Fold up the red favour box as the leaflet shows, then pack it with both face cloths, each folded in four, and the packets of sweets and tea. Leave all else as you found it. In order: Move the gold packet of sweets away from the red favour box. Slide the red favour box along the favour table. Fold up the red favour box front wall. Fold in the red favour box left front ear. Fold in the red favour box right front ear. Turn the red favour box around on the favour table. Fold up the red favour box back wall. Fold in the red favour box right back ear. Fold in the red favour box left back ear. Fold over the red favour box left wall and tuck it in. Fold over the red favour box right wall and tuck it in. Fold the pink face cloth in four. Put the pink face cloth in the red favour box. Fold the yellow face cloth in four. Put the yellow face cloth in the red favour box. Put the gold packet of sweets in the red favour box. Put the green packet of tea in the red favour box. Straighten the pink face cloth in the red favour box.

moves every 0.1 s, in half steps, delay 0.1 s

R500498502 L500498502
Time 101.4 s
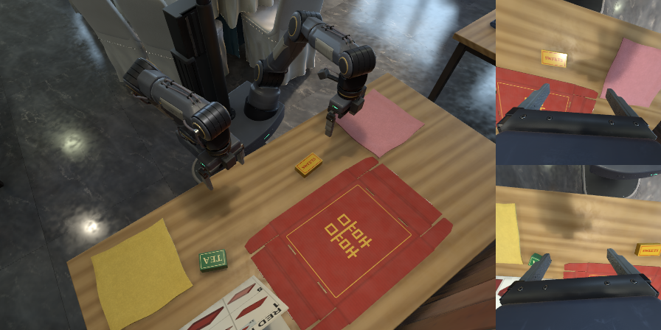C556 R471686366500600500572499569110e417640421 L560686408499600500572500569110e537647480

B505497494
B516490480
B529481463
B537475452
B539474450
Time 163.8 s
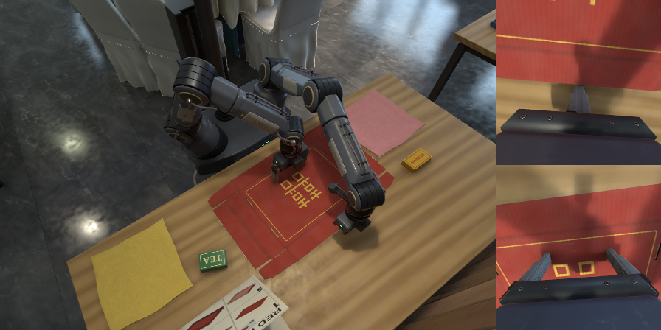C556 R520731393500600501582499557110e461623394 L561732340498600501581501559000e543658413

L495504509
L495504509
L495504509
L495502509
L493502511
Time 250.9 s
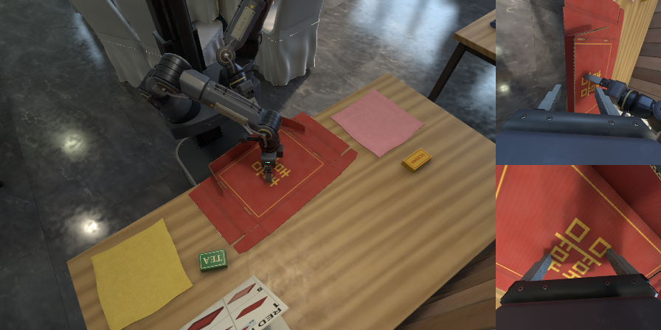C556 R504731399500600501509499600108e437640423 L492708440539575446543433439066e512617518

R498514502500458500500
R496510502500458500500
R496510502500458500500
R498510502500458500500
R496510502500460502500
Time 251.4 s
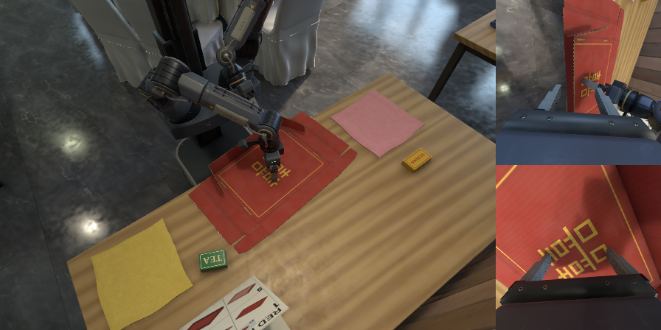C556 R504731399501600501478499597108e436641421 L493708440539575446543433439066e512617518

R498512502500460502500
R498512502500460500500
R496512500500460500500
R494512501500462500500
R496512500500462500500
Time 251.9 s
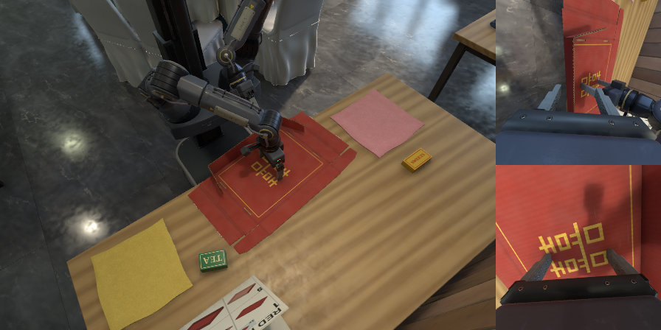C556 R504731399500600500447500585108e435642419 L492708440539574446543433439066e512617518

R496512498500462500500
R496512498498460500500
R496512498498460502500
R496512498500462502500
R498512500500462500500
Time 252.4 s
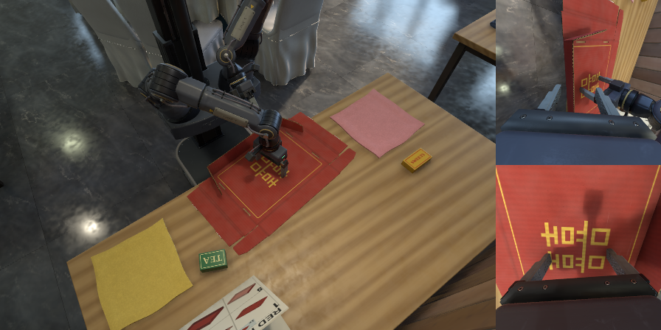C556 R504731399499600500423499564108e434643418 L492708440539574446543433439066e512617518

R496512502500462500500
R496512500500462500500
R496512502500460500500
R498512500500458500500
R498510498500458500500
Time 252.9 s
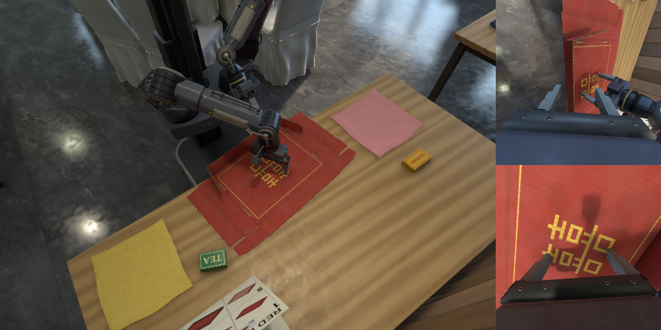C556 R504731400500600500407499538108e433645416 L492708440539575446543433439066e512617518

R500510500500460500500
R506510495500460500500
R509512491500460500500
R513510487500460500500
R513512487500462500500
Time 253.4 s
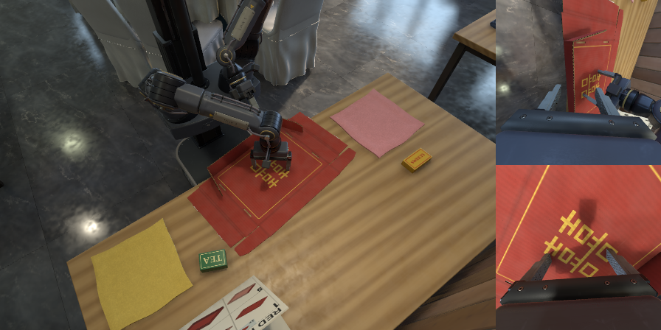C556 R505731398499600500400499506107e433647414 L492708440539574446543433439066e512617518

R515512485500462500500
R515512485500460500500
R513512487500460500500
R509512491500468500500
R506512495
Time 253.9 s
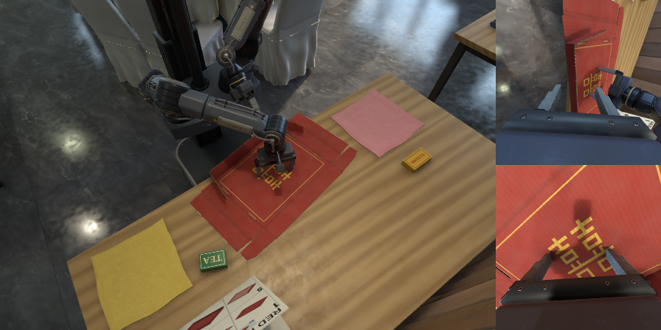C556 R509731394499600500403499474108e435651412 L492708440539575446543433439066e512617518

hold
hold
R500502500 L505498506
R500494498500498500494 L509498511
R500480498 L516498517
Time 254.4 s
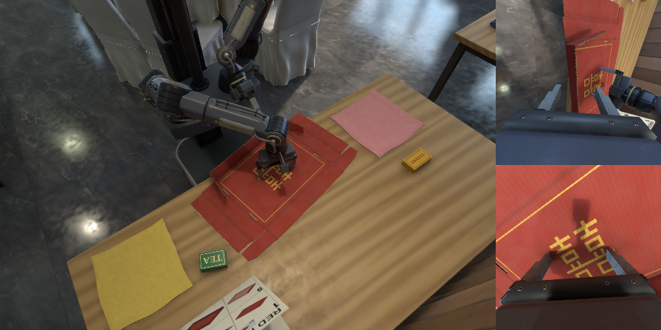C556 R509731394499600500405499467108e436652412 L493708441539575446543433439066e512617518

R498466500 L518496518
R495460507498508500500 L522496520
R489464511500520500494 L522496520
R485466515500528500500 L522496520
R484464518500532500494 L520496518
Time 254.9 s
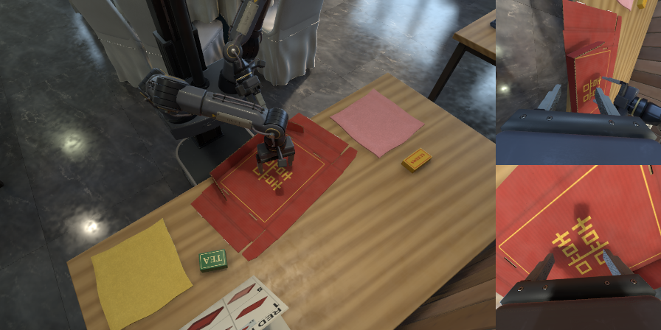C556 R508723395499600500403499475096e434649414 L498708445539574446543433439066e512616527

R484464520500534500500 L520498518
R484464520500536500494 L522496518
R482466522500536500500 L522496520
R482466522500534500494 L522496520
R476474524500534498500 L522498518
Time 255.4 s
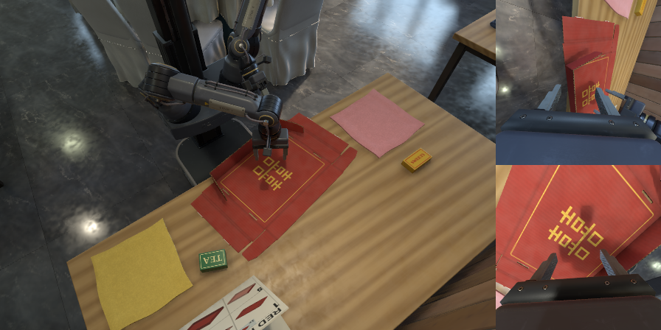C556 R504715399499600500400499506078e430641417 L504707450539575446543433439066e510616536

R472484527498534498494 L520496518
R466494529498534496500 L520498518
R465500533498534496494 L520500520
R463504533498534496500 L520500520
R463508533497534494494 L520498518
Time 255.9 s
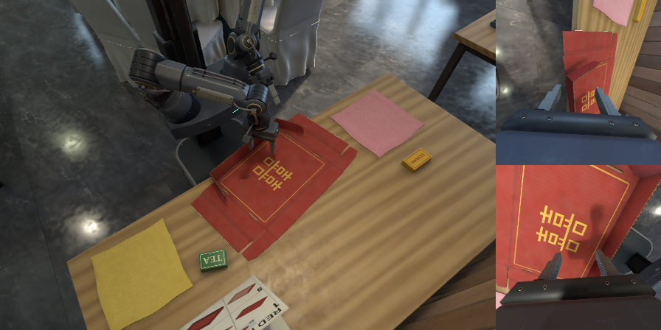C556 R497712407502600498407502536066e422633422 L510707454539575446543433439066e506615545

R465508533497534494500 L520498520
R463510533497534494494 L520498520
R463510535498534496500 L520498522
R461508532500532496494 L520498520
R468504525500526496500 L518498516
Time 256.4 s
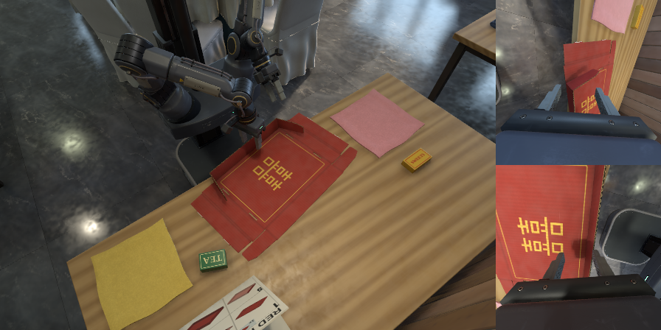C556 R488715415506600494422508562048e414626428 L515706459539574446543433439066e502616552

R477502516498520496494 L513498511
R489500509 L507498507
R494498503500504500500
hold
hold
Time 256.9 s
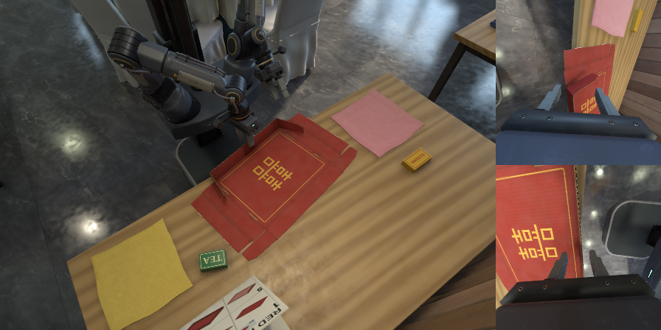C556 R484715418507600493430510571042e410623432 L518706461539575446543433439066e499616556

R498506500
R500514500500498500497
R500520500500500498507
R500524500498500498500
R500524500
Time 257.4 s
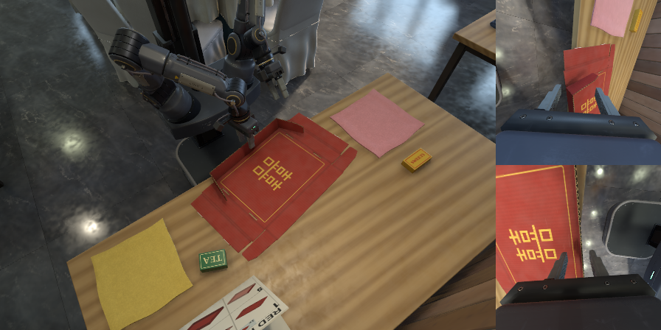C556 R484719417507599493430510571042e411623431 L518706461539575446543433439066e499616556

R500524500500500500505
R500524498500500498500
R500524498
R500520498
R500514500
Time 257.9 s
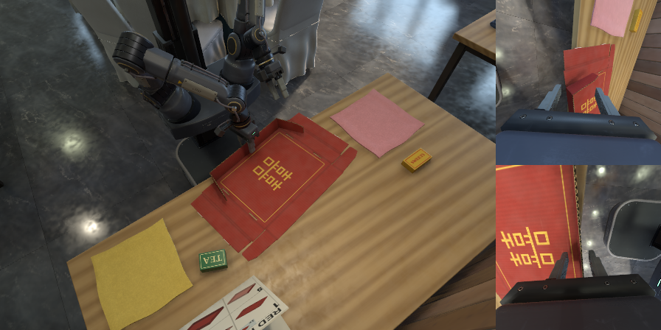C556 R484725417508599492430511571039e413625429 L518706461539575446543433439066e499616556

hold
hold
hold
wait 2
R498500500498500500493
hold
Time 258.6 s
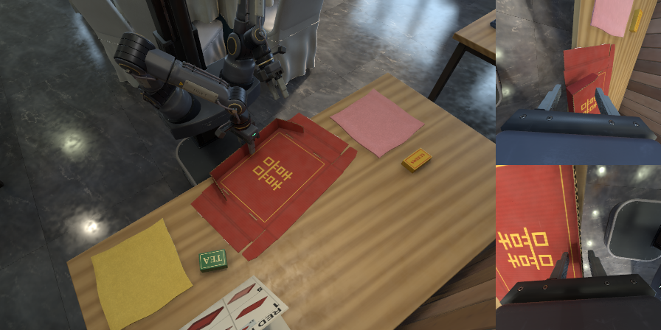C556 R484726417508599492430511571037e414625429 L518706461539575446543433439066e499616556

R500498500500500500500
R500498502
R498498502500500500493
hold
R498498500500500500493
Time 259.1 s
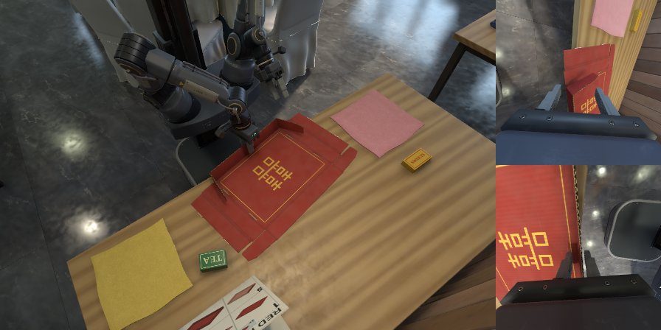C556 R484726417508599492430511570023e414625429 L518706461539575446543433439066e499616556

hold
R500500500500500500494
hold
R498498500500500500497
R498498502
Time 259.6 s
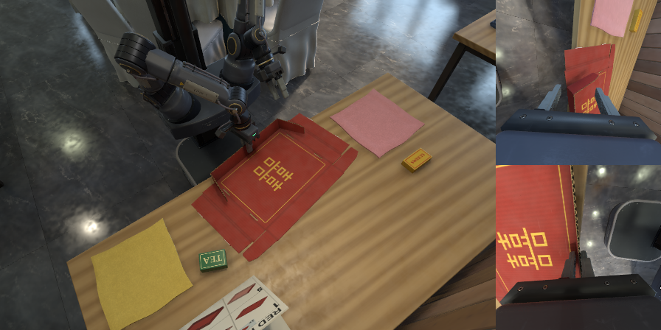C556 R484727417508599492430511570004e414625429 L518706461539575446543433439066e499616556

R498500502500500500497
hold
hold
hold
hold
R498500500500500500504
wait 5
R497496506504500504500
R495492512507500507500
R500492518509502509500
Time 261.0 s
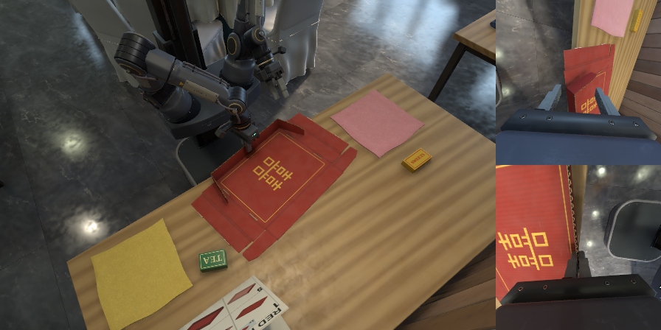C556 R484726417507599493430510571002e414626429 L518706461539575446543433439066e499616556

R502496522511506509500
R512498527511518509500
R519498534511528509500
R526498538513532509500
R525500534513534509500
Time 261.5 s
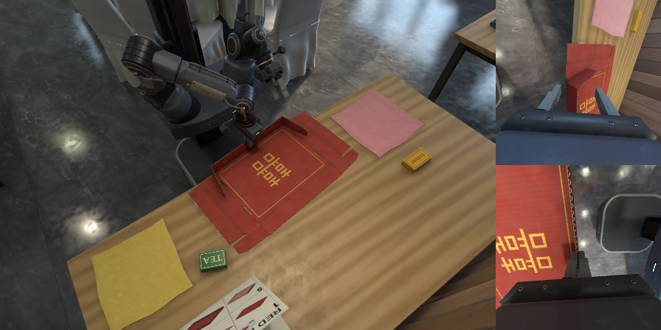C556 R486725423499600501438498579002e419627428 L518706461539575446543433439066e499616556

R529502528513534507500
R528504522517536507500
R530504515519536506500
R531504513521538506504
R531502513521538506500
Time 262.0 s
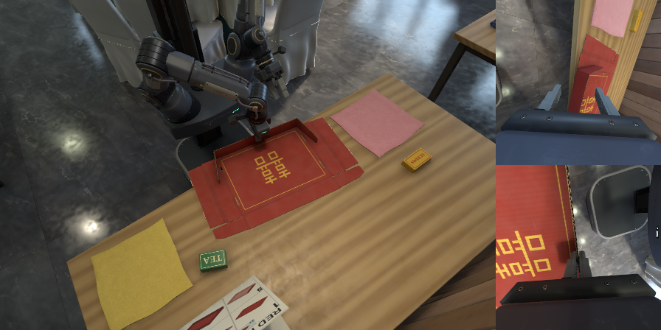C556 R494726429496599510463489592004e428630429 L518706461539575446543433439066e499616556

R533502511522538504504
R535504507524538504500
R534504503522538502504
R534504501518540500500
R534502499512540499504
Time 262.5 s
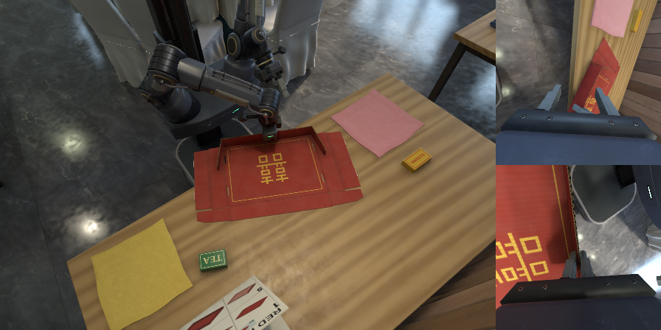C556 R504726430498597523493477597008e435635427 L518706461539575446543433439066e499616556

R534502497510538497500
R534500495508538497500
R536500495508538497500
R536500495506538495500
R535500491506538495500
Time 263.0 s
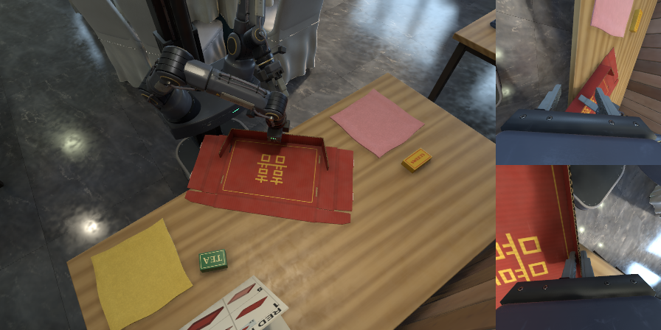C556 R513725429505597525523474594009e439637428 L518706461539575446543433439066e499616556

R533500489506536495500
R531500487506536495500
R531500485504538496500
R530500481504538496500
R530502479504536496500
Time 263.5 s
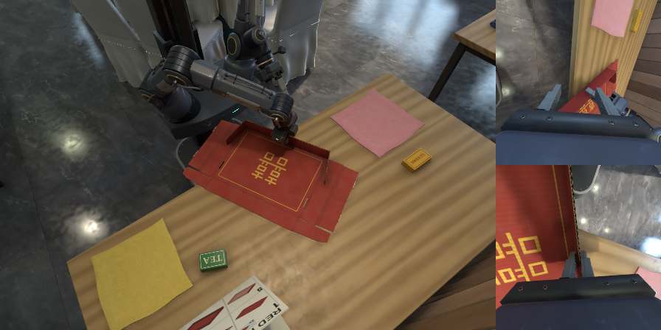C556 R521725425513597522551474582009e443639430 L518706461539575446543433439066e499616556

R528504477504536496500
R524504478503534494500
R515502485505522493500
R507500493505510493500
hold
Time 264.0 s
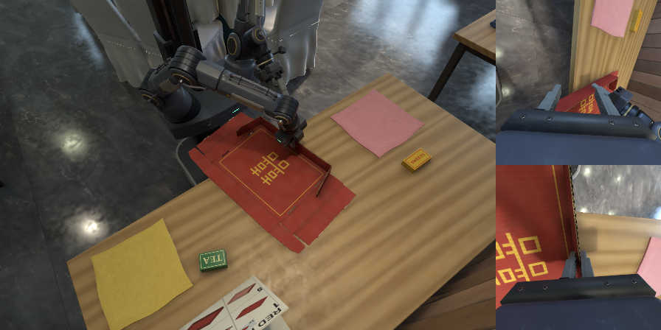C556 R527726420519597517571475566009e447641432 L518706461539575446543433439066e499616556

R500500502
R502500500504504496500
R509500491504516496500
R518500480503530494500
R520500472503536494500
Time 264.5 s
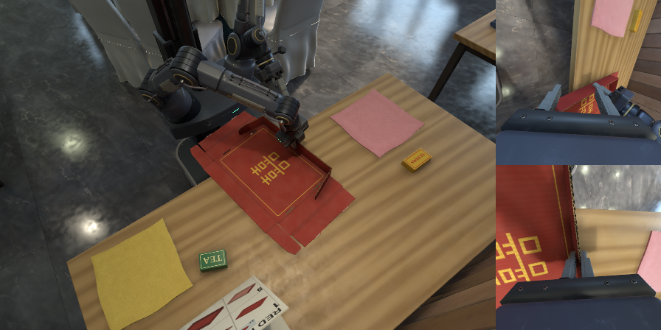C556 R529726418520597516575475561009e447641432 L518706461539575446543433439066e499616556

R519500470503536494500
R517500466503536494500
R515500467503536494500
R513498467501536494500
R511498467501536494500
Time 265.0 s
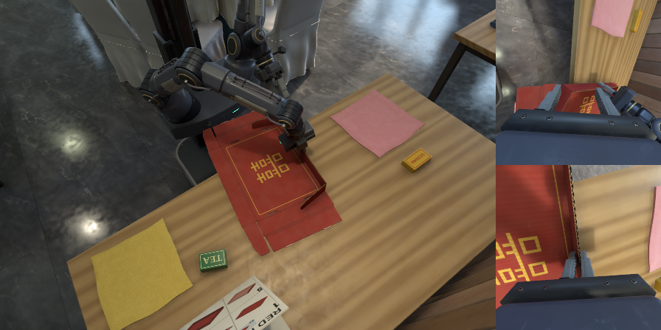C556 R533725410524597509590474535009e450643433 L518706461539575446543433439066e499616556

R511498465501536494500
R509500463501536494500
R507502463501536494500
R503502464501536494500
R499500462499536494500
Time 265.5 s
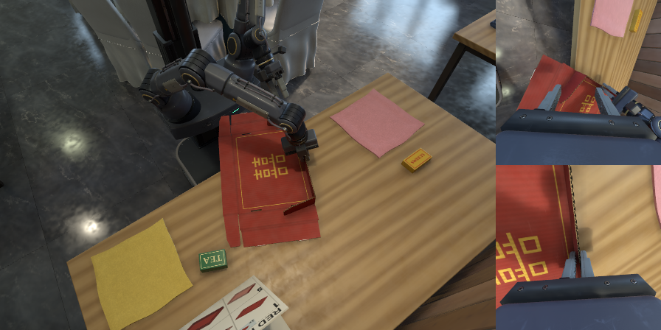C556 R535725402525597502596474507008e453645434 L518706461539575446543433439066e499616556

R496500460499538494500
R496500460499536494500
R496500460499536494500
R494500460499536494500
R491502463497538494500
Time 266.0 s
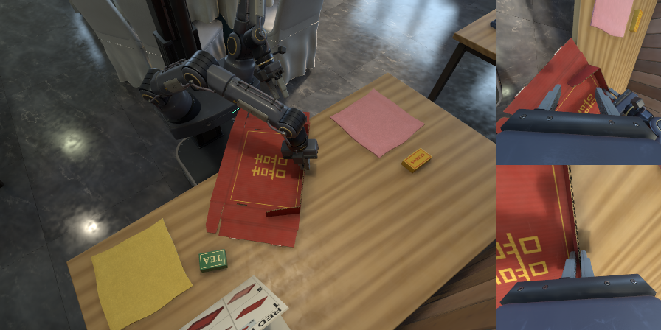C556 R534725392525597494594475477008e455647434 L518706461539575446543433439066e499616556

R489500465497538494500
R487500463497538494500
R486502461497536494500
R486502457497536494500
R488502455495538494500
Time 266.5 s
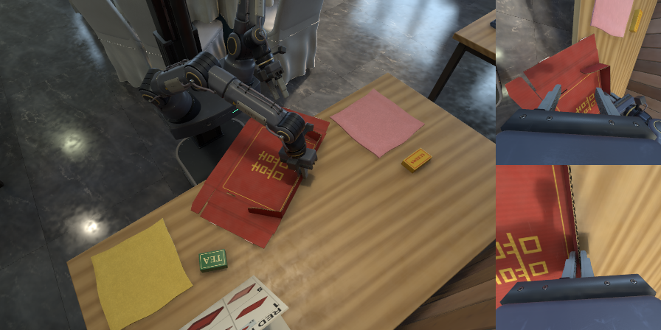C556 R531725384522597487583475450008e456648435 L518706461539575446543433439066e499616556

R490500455495538494500
R488500453495538494500
R486502453496538496500
R484504455494538497500
R482504459494536497500
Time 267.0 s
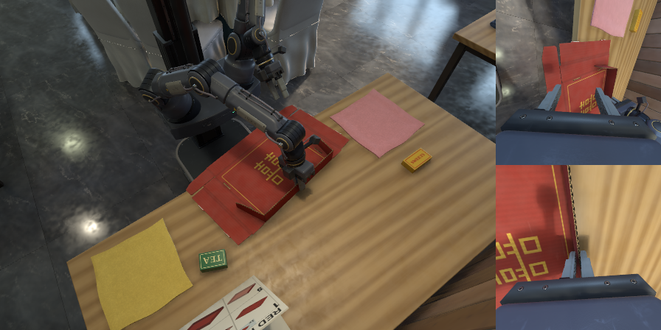C556 R528725374517597482564475427008e458653432 L518706461539575446543433439066e499616556

R478502462494536497500
R479502464492536497500
R486500475492524499500
R493500487492512499500
hold
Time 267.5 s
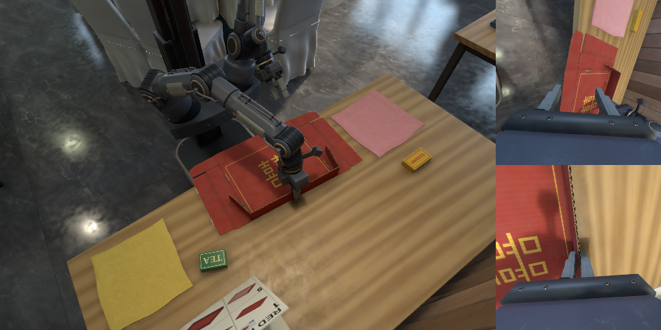C556 R524726367512597478544475414009e459656431 L518706461539575446543433439066e499616556

hold
R500502496492502499540
R500502496492502499540
R500500496492504499540
R500498496494502499540
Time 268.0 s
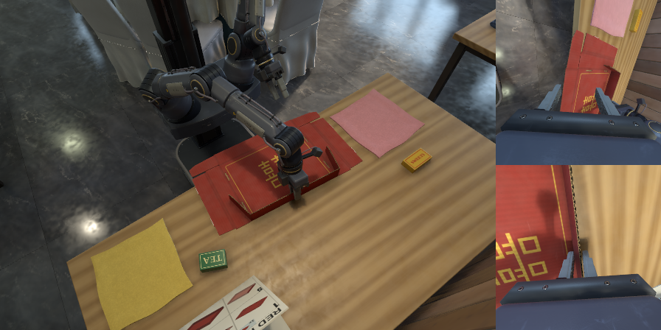C556 R524726367512596477544474414023e459656431 L518706461539575446543433439066e499616556

R498496498496500500540
R498498498498500500500
hold
hold
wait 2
R496488502 L494500499
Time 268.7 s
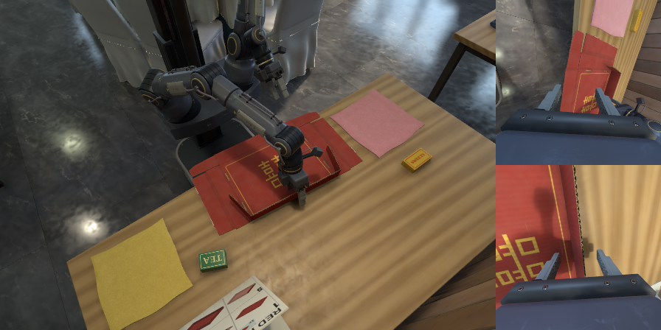C556 R524726366512596475543472414070e459655432 L518706461539575446543433439066e499616556

R495476507 L491500495498502500500
R493464511 L487500493
R491458513 L484502495498502498504
R489460513500498500500 L481504494498504498500
R487464513502494502504 L483504493498504498500
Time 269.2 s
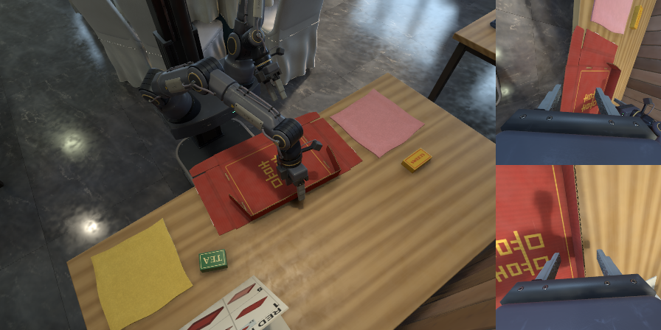C556 R523719368512596475543472414070e458651434 L515707460538574444541432439066e500616554

R481478510504484504500 L485504491498502498500
R474488504505474506508 L485504491496502498497
R468496503505468508500 L483504491496504498500
R468496503507468507504 L483502493
R468498505507468509500 L483504493498502498508
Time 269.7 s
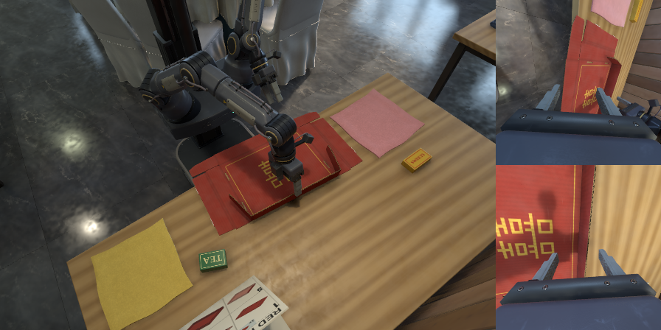C556 R517715370512597480560477423082e453646433 L512708458537572441539430440070e503616551

R468496505507468509503 L485504493498502498500
R466496507507468507500 L485504493498504498500
R466492507507468507504 L485504493498504498500
R466494507505468508500 L485504493496502498500
R468498507505468508504 L485504493496502498500
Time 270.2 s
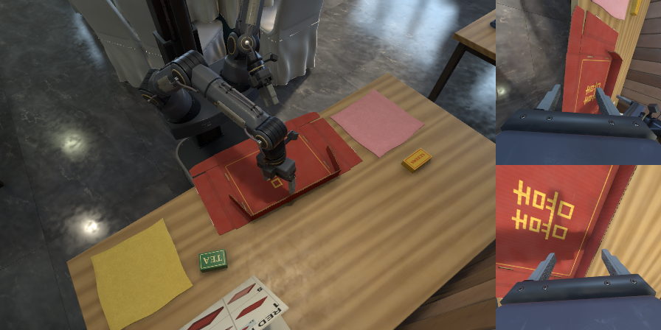C556 R509714371509599489580486442089e448643430 L508710456537570439536429440068e506615546

R466498505507468507500 L483504493498502498500
R466500505507470509503 L484502495498502498500
R466500505507470509500 L483504493498504498500
R468498507507468507504 L486506495498504498504
R468496505507468507500 L483506493498504498500
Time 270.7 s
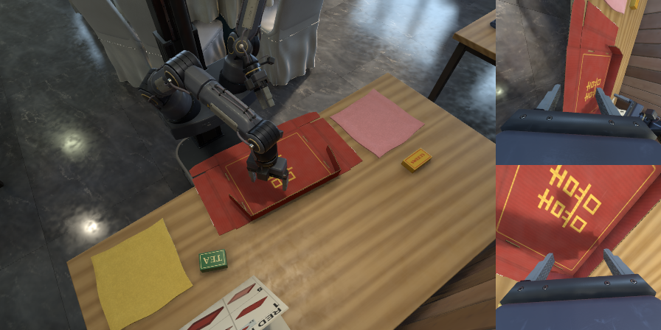C556 R501714372504600496594495466100e444641428 L505711454536568436534427441068e508615541

R468498503505468508500 L483506493496502498500
R472496501503468506500 L483506493496502498500
R474494500502468502503 L486504495498502498497
R474494500500468500500 L486502495498502498500
R474496500500468500500 L486502495498502498500
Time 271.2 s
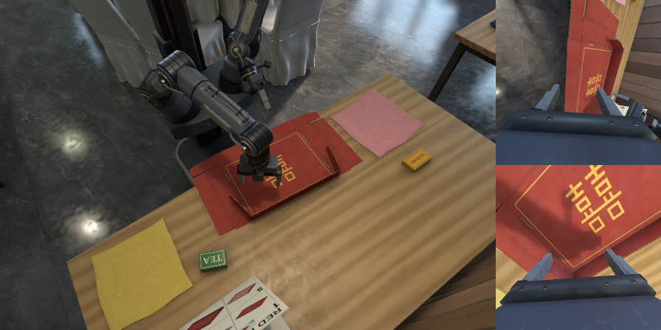C556 R494713373501600500600499495103e440640426 L501712452536566434532425442072e511616533

R476496500500468500500 L485502493498504498500e513504471
R478496500500468500503 L485502493498504498500e513506471
R478496498500468500500 L486502495496502498500
R478498500500466500500 L486502495496502498500
R476496498500466500500 L485502493498504498500
